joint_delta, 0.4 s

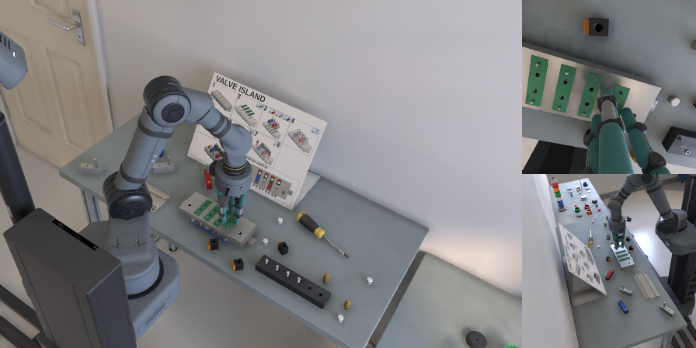R joints -44 76 17 125 -11 45 -105, 414 -45 921, 0 1 -100, 87 -49 -1, 30. Torso joints 736. Base. Camera -434 -607 2087, 63 35 -69, 55 -83 7

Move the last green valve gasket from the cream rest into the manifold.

R493504513507503472523494 B500500500
